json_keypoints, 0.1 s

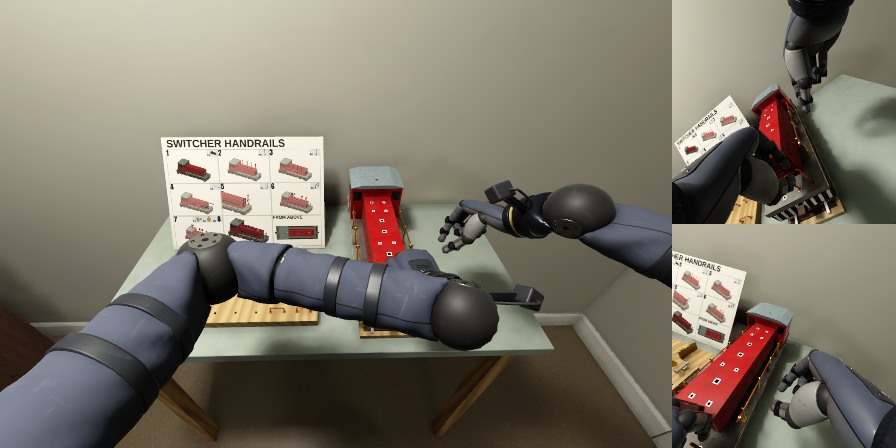R 535 -231 977, 4 42 -90, 100 0 5, 4, tips 15 32 125, 16 60 125, 6 43 74, -10 40 66, -21 39 59. L 452 -149 940, 26 0 -97, -96 -6 -26, 3, tips 15 -34 124, 16 -59 126, 6 -44 74, -10 -41 65, -22 -40 59. Base. Camera 135 -2 1374, 76 -2 -65, -2 -100 0
{"right": {"points": [529.7, -281.6, 1085.6, 522.9, -230.8, 976.4, 547.3, -230.8, 977.6], "thumb": [15.4, 32.5, 124.9], "index": [15.8, 60.4, 125.4], "middle": [6.5, 43.3, 74.2], "ring": [-9.6, 39.8, 66.4], "little": [-21.0, 39.4, 59.4]}, "left": {"points": [421.2, -148.8, 1055.8, 441.5, -149.7, 936.9, 463.4, -148.3, 942.8], "thumb": [14.9, -33.9, 124.0], "index": [15.6, -59.3, 125.6], "middle": [6.5, -43.9, 74.1], "ring": [-9.7, -40.9, 65.1], "little": [-21.7, -39.6, 58.6]}, "base": [0.0, 0.0, 0.000]}

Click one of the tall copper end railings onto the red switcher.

{"right": {"points": [529.6, -281.5, 1085.5, 522.8, -230.7, 976.3, 547.2, -230.8, 977.6], "thumb": [15.5, 32.2, 124.1], "index": [15.3, 60.0, 125.3], "middle": [6.4, 43.5, 73.7], "ring": [-9.6, 39.7, 66.5], "little": [-20.8, 39.4, 59.5]}, "left": {"points": [413.3, -149.1, 1048.8, 440.7, -150.0, 931.4, 462.3, -148.4, 938.6], "thumb": [14.8, -34.3, 124.1], "index": [15.5, -59.3, 125.3], "middle": [5.7, -43.6, 74.0], "ring": [-9.7, -40.1, 65.9], "little": [-20.9, -38.8, 59.8]}}
